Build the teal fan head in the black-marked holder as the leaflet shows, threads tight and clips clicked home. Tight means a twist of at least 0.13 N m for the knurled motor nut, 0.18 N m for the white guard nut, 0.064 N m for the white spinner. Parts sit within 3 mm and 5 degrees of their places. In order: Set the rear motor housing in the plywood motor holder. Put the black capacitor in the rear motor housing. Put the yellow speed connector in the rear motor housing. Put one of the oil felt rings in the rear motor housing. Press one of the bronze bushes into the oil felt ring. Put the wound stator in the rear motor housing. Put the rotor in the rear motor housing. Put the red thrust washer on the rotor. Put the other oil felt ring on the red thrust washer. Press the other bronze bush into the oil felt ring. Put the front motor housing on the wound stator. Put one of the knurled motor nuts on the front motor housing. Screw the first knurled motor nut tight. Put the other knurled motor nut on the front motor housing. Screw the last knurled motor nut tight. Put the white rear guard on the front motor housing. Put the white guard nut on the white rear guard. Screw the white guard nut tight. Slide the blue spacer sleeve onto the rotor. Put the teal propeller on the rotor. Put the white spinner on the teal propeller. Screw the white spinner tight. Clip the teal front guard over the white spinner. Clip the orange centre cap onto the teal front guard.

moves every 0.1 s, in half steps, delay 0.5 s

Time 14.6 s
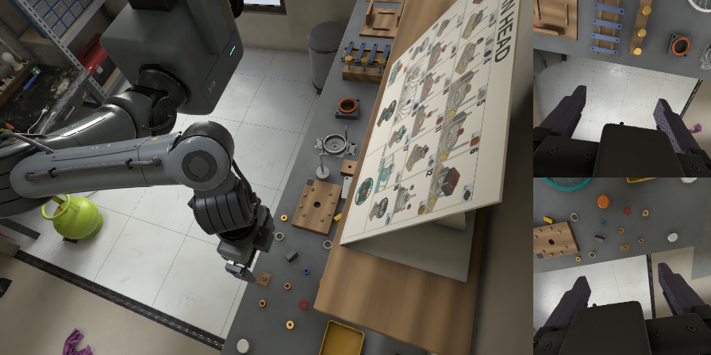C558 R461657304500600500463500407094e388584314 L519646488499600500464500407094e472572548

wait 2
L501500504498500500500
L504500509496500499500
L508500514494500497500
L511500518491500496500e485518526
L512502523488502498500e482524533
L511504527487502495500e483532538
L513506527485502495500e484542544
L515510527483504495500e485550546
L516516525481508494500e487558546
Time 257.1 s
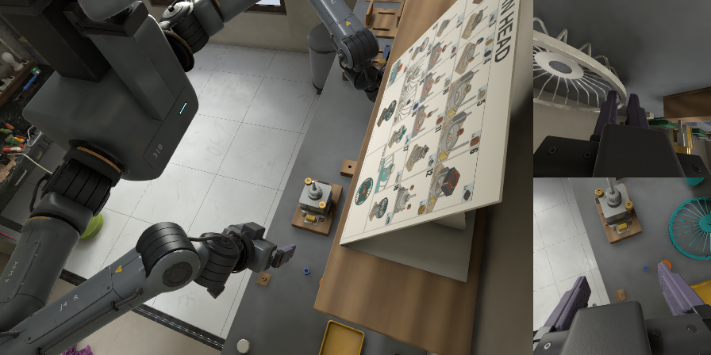C558 R464674316526587543585500448094e377610253 L559717436561578515476500597016e492625486

hold
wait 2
L494480497
L485460491
L470448476498506502500
L453444457495512503500
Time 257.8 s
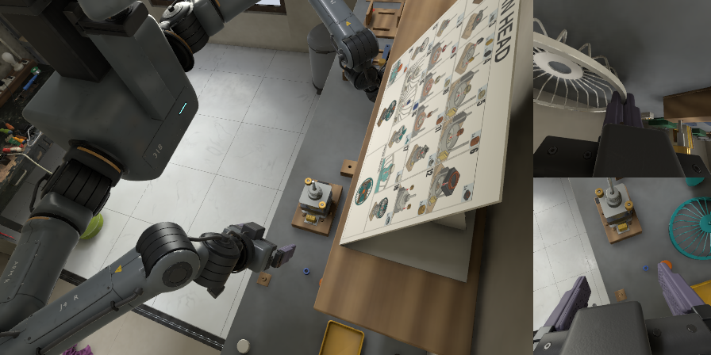C558 R463674316526587543585500448094e377610253 L559717436561578515476500597005e492625486

L437442444493514505500
L428440438493516505500e494466499
L429440436491518504500e492462497
L431440434489516504500
L433436433485516503500
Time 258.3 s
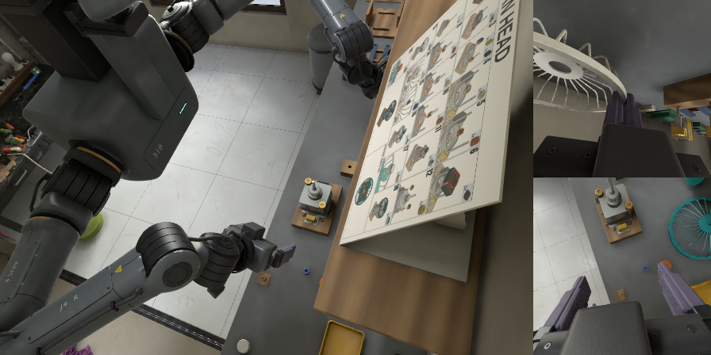C558 R464674316526587543585500448094e377610253 L552707430561579511481501598005e490621488

L434432429485518503500e491458494
L433442421492526501500e495444473
L433454412500532498500e503446450
L433466412507536495500e510458437
L433472412509538494500e503448429
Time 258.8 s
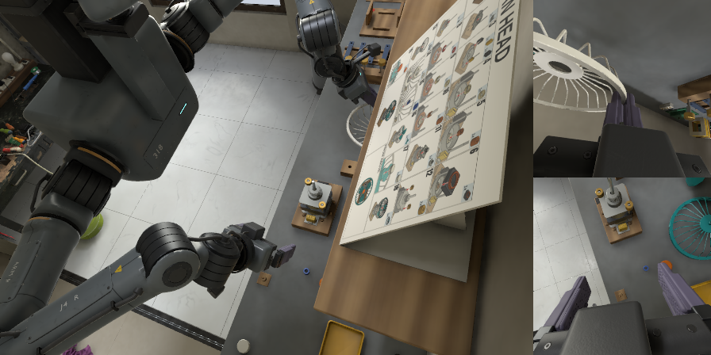C558 R463674316526587543585500448094e377610253 L533689413559581493496511599005e488612487

L433472410509538494500e494438422
L435472413510536492500e493448419
L448482427508530491500e496468432
L463498448505522495500e499486451
L481522472502512498500
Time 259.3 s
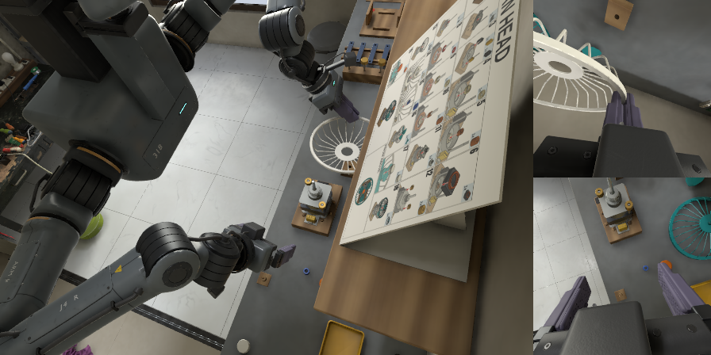C558 R464674316526587543585500448094e377610253 L514677389556580477527509596005e489597473

L494542491
L500546500
L502542502
L500524500
hold
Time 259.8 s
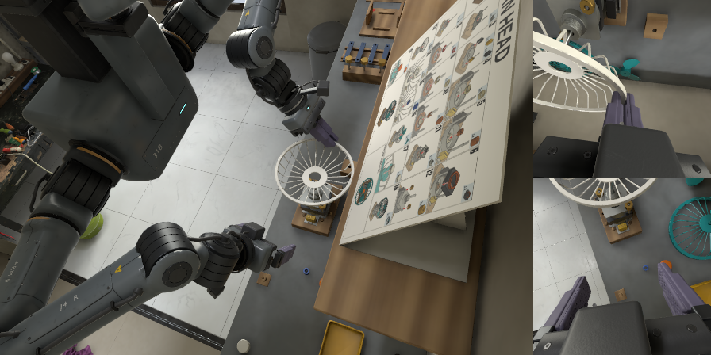C558 R463674316526587543585500448094e377610253 L501676372554578469549500587005e488590456

hold
hold
L497512504500500498500
L495520505
L495514503500500498500
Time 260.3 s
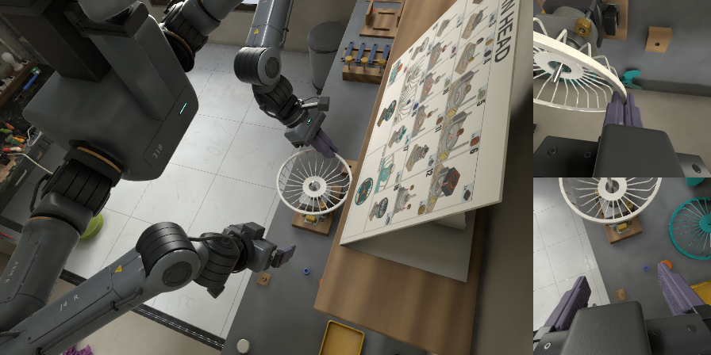C558 R463674316526587543585500448094e377610253 L501684372554578469550500587005e491595453

L498504500
hold
hold
L502502500
L502504500
L502508500
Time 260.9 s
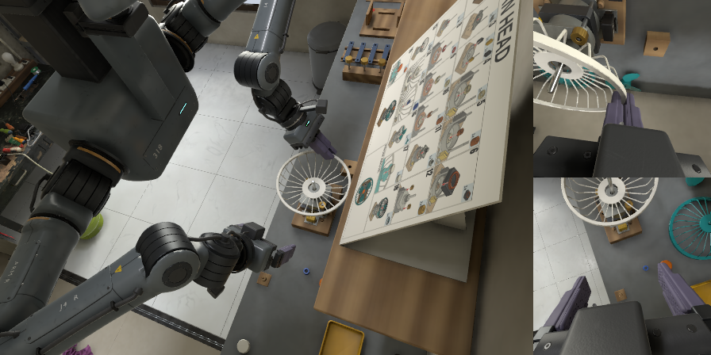C558 R463674316526587543585500448094e377610253 L500687373555577469550499587005e492596451

L502512500
L500510498
hold
L500500500
hold
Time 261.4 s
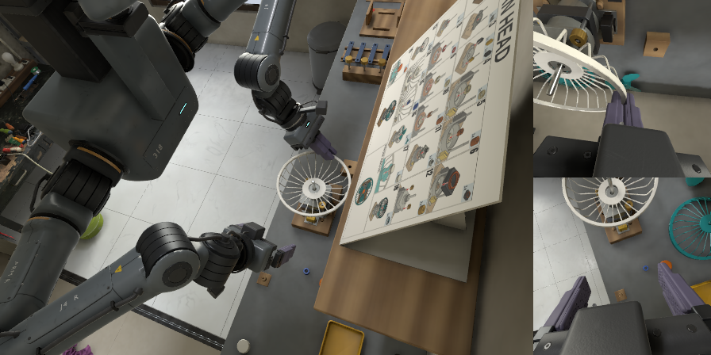C558 R464674316526587543585500448094e377610253 L501688373555578469550499587005e492597451

L500502502
L500510500
L500516500
L500512500
hold
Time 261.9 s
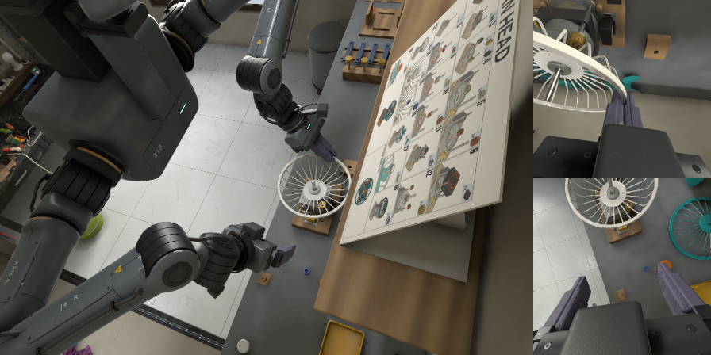C558 R464674316526587543585500448094e377610253 L501689373555578469550499587005e493598450

hold
hold
L500500500500500500515
L500500500500500500510
hold
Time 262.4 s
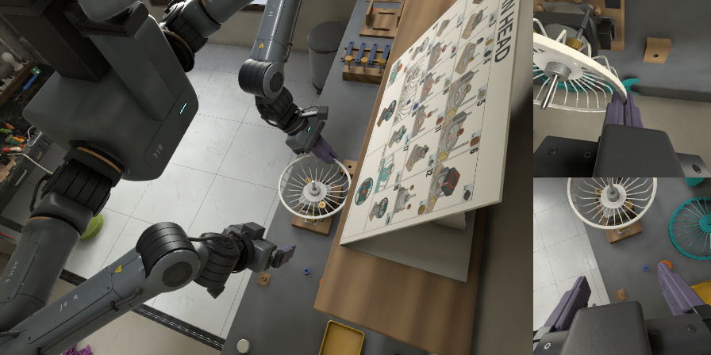C558 R464674316526587543585500448094e377610253 L501692373555577469549499587005e493599450

hold
hold
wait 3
L500488500e493486503
L500466500e488472510
L500452502497496504500
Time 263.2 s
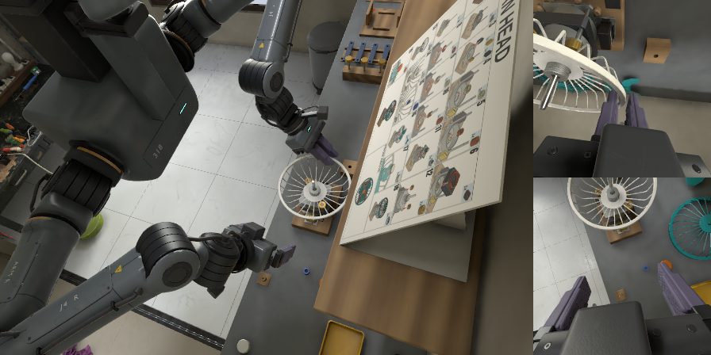C558 R464674316526587543585500448094e377610253 L501692373555577469549499587015e493599450

L501454506490488512500
L499456516479472527500
L497456528466454542500
L496456534460442554540
L495460536461438558540e479522602
L496464534465434559540e477522589
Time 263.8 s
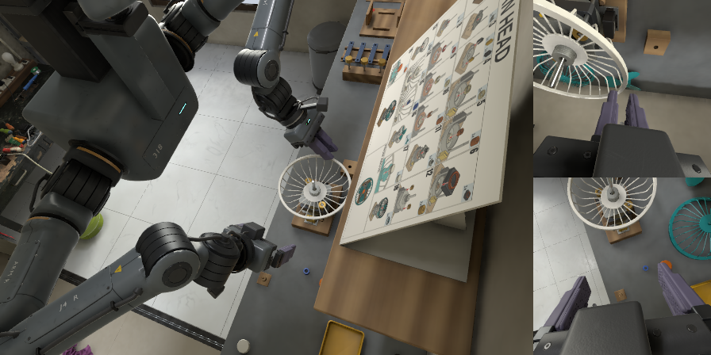C558 R464674316526587543585500448094e377610253 L501683373553579469546505589015e491594455

L496468534468432561540e478528577
L495476536472434564540e477534569
L495486540478434565540e478536563
L494504544484432566533
L491522547488434567500
